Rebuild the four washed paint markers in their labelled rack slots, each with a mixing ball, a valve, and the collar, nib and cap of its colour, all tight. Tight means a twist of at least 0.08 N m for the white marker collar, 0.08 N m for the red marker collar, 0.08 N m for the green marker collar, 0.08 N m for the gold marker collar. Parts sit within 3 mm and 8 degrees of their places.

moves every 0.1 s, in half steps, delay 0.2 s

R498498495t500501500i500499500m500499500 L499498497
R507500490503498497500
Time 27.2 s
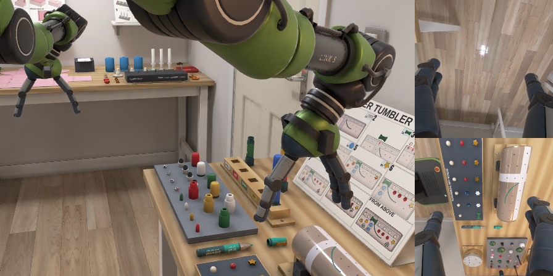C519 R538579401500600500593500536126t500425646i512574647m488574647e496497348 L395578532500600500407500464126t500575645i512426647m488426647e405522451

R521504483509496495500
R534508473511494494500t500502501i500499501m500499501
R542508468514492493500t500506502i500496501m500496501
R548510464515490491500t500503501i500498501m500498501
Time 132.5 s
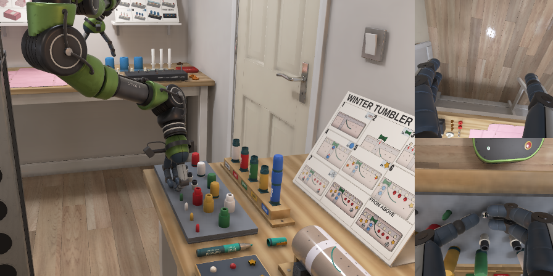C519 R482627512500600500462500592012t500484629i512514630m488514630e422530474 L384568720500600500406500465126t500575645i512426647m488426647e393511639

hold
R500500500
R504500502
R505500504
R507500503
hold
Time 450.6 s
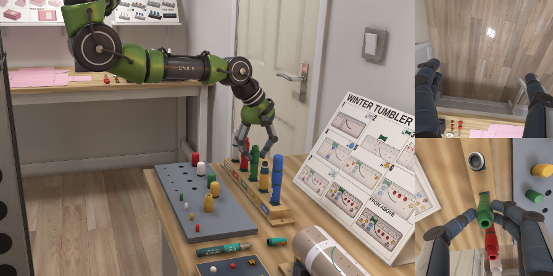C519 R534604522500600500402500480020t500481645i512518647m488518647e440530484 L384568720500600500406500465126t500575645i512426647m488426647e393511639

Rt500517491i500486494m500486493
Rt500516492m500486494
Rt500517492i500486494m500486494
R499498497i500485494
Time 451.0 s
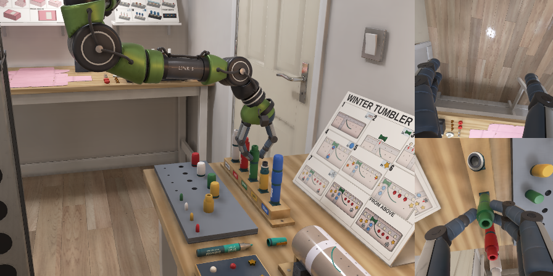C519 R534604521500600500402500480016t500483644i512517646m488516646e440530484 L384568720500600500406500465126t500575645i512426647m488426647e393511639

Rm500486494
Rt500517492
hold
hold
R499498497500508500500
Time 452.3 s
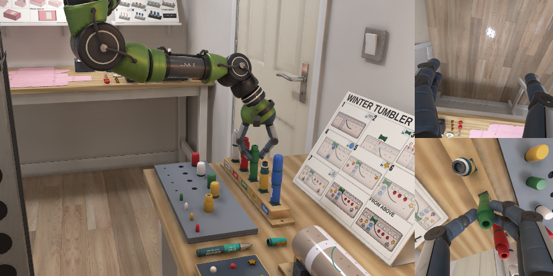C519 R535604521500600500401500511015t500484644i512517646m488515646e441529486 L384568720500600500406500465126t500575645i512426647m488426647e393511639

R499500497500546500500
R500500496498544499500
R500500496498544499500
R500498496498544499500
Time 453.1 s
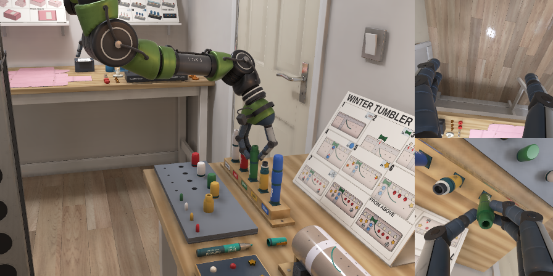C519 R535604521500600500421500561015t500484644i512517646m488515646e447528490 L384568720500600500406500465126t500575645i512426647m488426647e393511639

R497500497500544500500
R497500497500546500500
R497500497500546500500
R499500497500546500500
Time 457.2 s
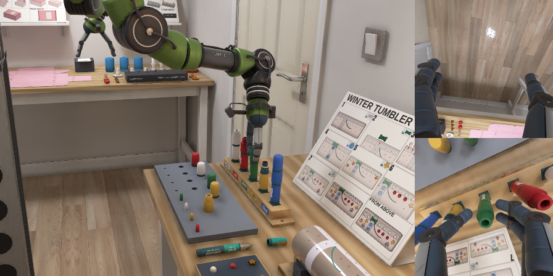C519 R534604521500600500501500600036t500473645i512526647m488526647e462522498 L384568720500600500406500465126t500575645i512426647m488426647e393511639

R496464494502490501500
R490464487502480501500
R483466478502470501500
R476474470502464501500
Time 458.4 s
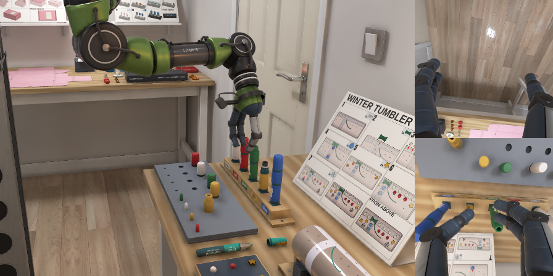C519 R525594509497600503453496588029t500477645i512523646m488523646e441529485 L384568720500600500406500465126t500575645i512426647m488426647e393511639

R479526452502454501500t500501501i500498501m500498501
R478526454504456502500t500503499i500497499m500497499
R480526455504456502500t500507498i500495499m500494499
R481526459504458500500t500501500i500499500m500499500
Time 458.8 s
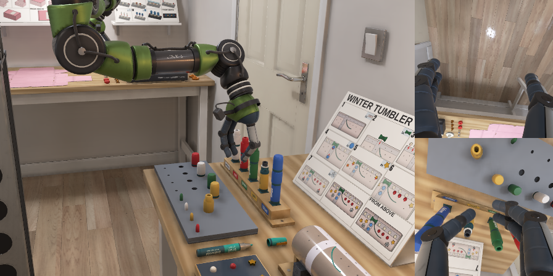C519 R521597501495600503431494572025t500479644i512521646m488521646e431530481 L384568720500600500406500465126t500575645i512426647m488426647e393511639

R483526462503462499500t500498502i500501501m500501501
R487528468502468501500t500496502m500503501
R488530473502474501500
R493530482502484501500i500501500
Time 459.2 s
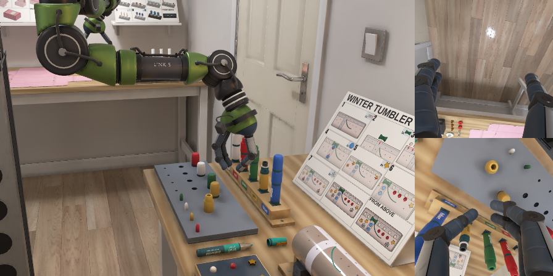C519 R518602494493600504415492552020t500481644i512518646m488518646e424531478 L384568720500600500406500465126t500575645i512426647m488426647e393511640

R495530487
R495526491
R496520494
R498512495
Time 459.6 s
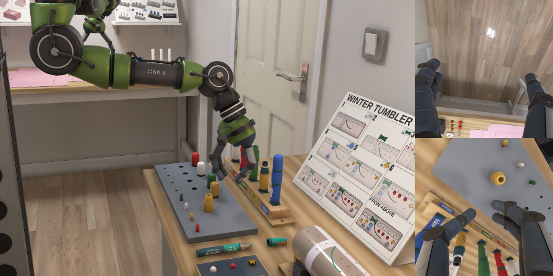C519 R516607491492600504410491542024t500479646i512520647m488520647e423530478 L384568720500600500406500465126t500575645i512426647m488426647e393511640

hold
R499502497
hold
hold
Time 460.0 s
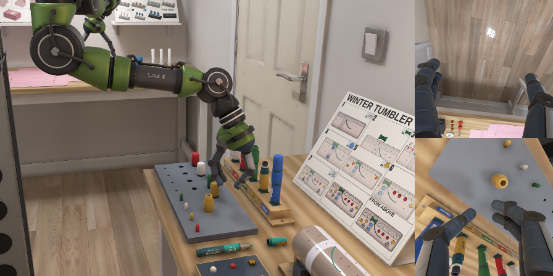C519 R516610490492600504410491542024t500479646i512520647m488520647e423530478 L384568720500600500406500465126t500575645i512426647m488426647e393511640

B496500500
B484500500
B471500500
B467500500
B475500500
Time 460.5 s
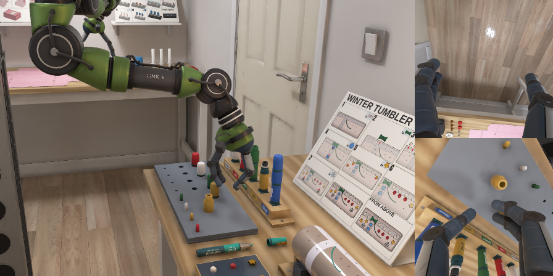C519 R514611489492600504410491542024t500479646i512520647m488520647e420530477 L383569719499600500406499465126t500575645i512426647m488426647e391511639

hold
hold
R522508505499498502500
hold
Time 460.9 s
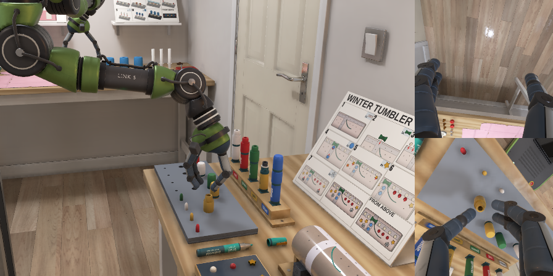C519 R501609484493600504409492542024t500479646i512520647m488520647e410530473 L369568714501600500407501464126t500575645i512426647m488426647e381511635

R501500498
hold
hold
hold
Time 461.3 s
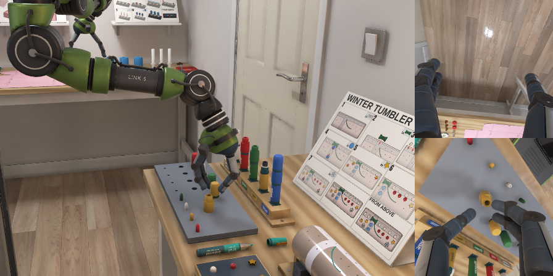C519 R506611486491600503409491541024t500479646i512520647m488520647e411530474 L374569716499600500406499465126t500575645i512426647m488426647e382511635

hold
hold
hold
hold
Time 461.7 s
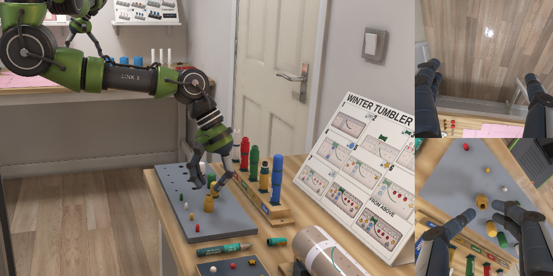C519 R503610485492600504409492541024t500479646i512520647m488520647e411530474 L371568715500600500407500464126t500575645i512426647m488426647e382511635

R497504497
R493510495
R495518496
R497522497
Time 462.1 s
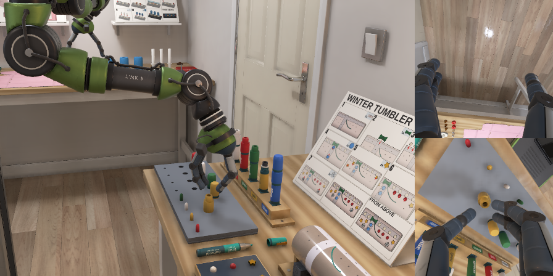C519 R505610486492600504409491541024t500479646i512520647m488520647e411530474 L373569715500600500406500465126t500575645i512426647m488426647e382511635

R501526498
R500526500
R498522499
R496518498
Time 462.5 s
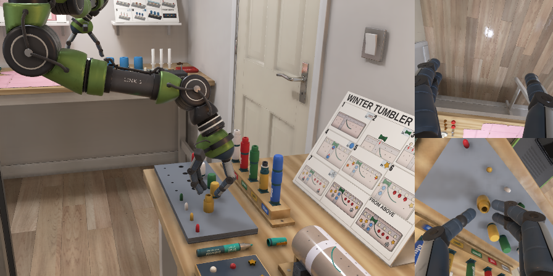C519 R504614485492600504409491541024t500479646i512520647m488520647e412531474 L372568715500600500406500465126t500575645i512426647m488426647e382511635

hold
hold
R499502497
hold
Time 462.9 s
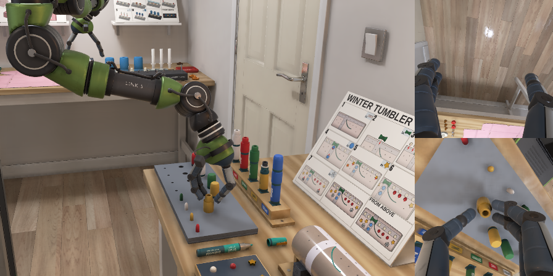C519 R504617486492600504409491541024t500479646i512520647m488520647e413531474 L372568715500600500406500465126t500575645i512426647m488426647e382511635

hold
R499502497t500504500i500496500m500496500
R501502498t500503499i500498499m500498499
Rt500503500i500497500m500497500
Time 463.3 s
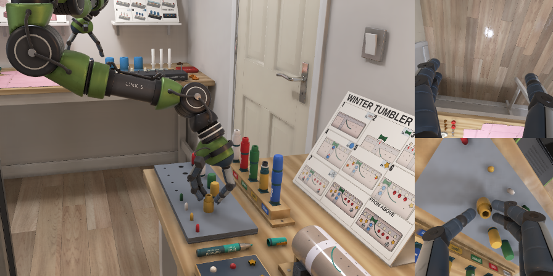C519 R504618486492600504409491541024t500479646i512520647m488520647e413531474 L372568715500600500406500465126t500575645i512426647m488426647e382511635

Rt500505500i500495500m500495500
R499500497i500496501m500496501
Rt500505500i500496500m500496500
Rt500502500
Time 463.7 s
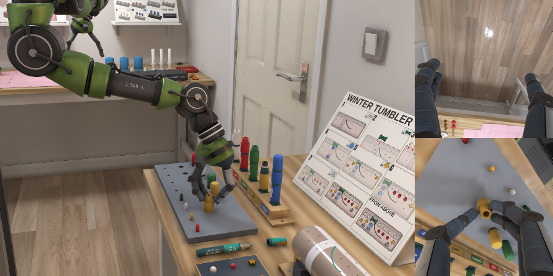C519 R504618486492600504409491541017t500483645i512517646m488517646e413531474 L372568715500600500406500465126t500575645i512426647m488426647e382511635

Rt500503499i500497499m500497499
Rt500506497i500494498m500495498
hold
Rt500508497i500493497m500494498
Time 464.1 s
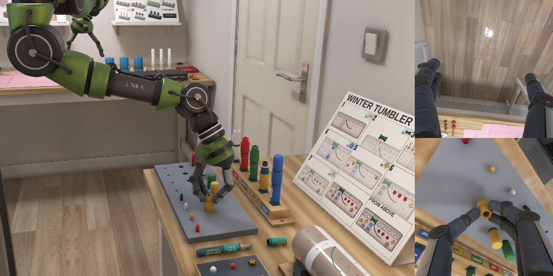C519 R504618486492600504409491541011t500486646i512515647m488514647e413531474 L372568715500600500406500465126t500575645i512426647m488426647e382511635

Rt500508497i500492497m500493498
hold
hold
R499490497
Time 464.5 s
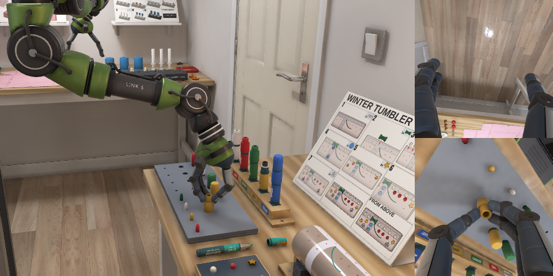C519 R504618486492600504409491541009t500487645i512514647m488513646e413531474 L372568715500600500406500465126t500575645i512426647m488426647e382511635

R497482497
R497474497
R497474497
R501480498
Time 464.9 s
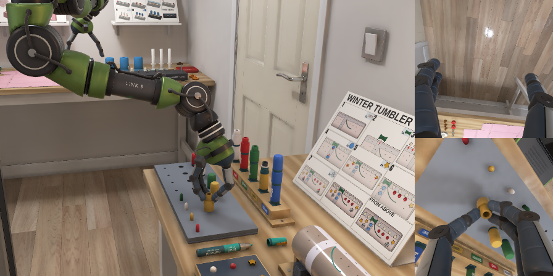C519 R504617485492600504409491541008t500487645i512514647m488512647e413531474 L372568715500600500406500465126t500575645i512426647m488426647e382511635

hold
R499496497
hold
hold
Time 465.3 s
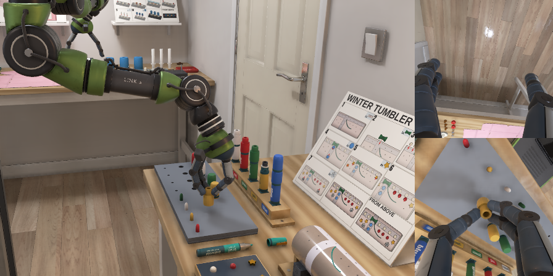C519 R504613485492600504409491541008t500487645i512514647m488512647e411530474 L372568715500600500406500465126t500575645i512426647m488426647e382511635

R499490497
R499478497
R501466498
R501456498500498500500
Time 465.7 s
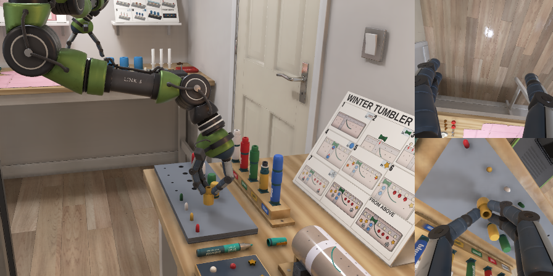C519 R504612485492600504409491541008t500487645i512514647m488512647e411530474 L372568715500600500406500465126t500575645i512426647m488426647e382511635

R501446498500492500500
R504440500500488500500
R513436506502482501500
R522438514502480501500
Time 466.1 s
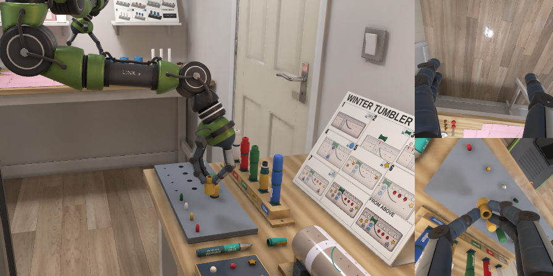C519 R504604485492600504408492539008t500487645i512514647m488512647e410530473 L372568715500600500406500465126t500575645i512426647m488426647e382511635

R535444524502478501500
R545454532502478501500
R555464539501476503500
R561470539502476501500t500506498m500493497
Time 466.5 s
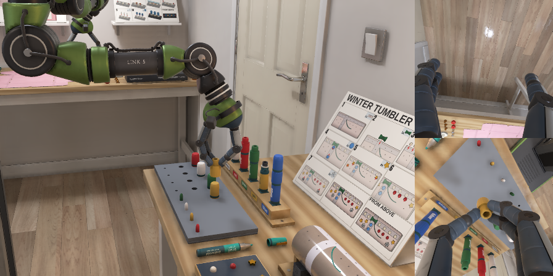C519 R508594488492600503404491527008t500488644i512514647m488512647e411530474 L372568715500600500406500465126t500575645i512426647m488426647e382511635

R567476537502476501500
R568480535502478501500
R568486534502478501500
R565492530502478501500
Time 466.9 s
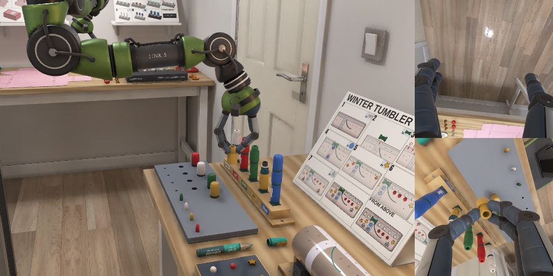C519 R519589496490600502401490513008t500487645i512514647m488512646e422530476 L372568715500600500406500465126t500575645i512426647m488426647e382511635

R563496527503480499500
R561500524501482498500
R557504520501486498500
R549508517
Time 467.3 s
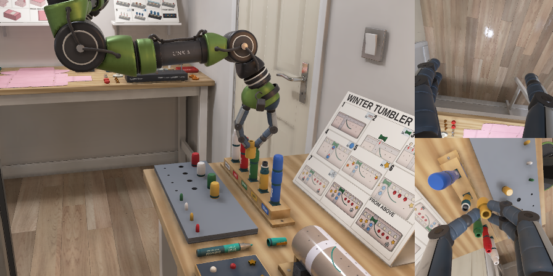C519 R531588501489599502401489501008t500487645i512514647m488512646e434529479 L372568715500600500406500465126t500575645i512426647m488426647e382511635

R535512510
R519516506
R508514501
hold
